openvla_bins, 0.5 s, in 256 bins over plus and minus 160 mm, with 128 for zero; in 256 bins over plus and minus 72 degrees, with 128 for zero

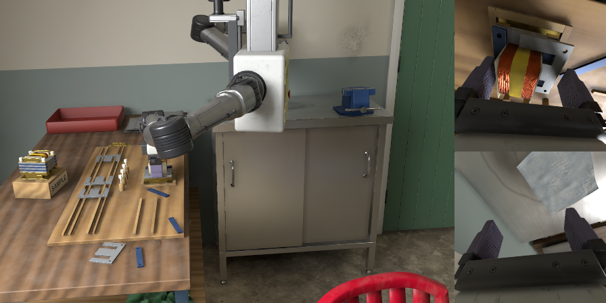R 187 -443 2407, 2 94 35, -16 34 -92, 94. L -245 54 1706, 2 90 44, 9 44 -89, 94. Base. Camera 703, -2 -94 -35

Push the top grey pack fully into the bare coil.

128 128 128 128 128 128 255 128 130 137 126 128 128 255 128 128 128
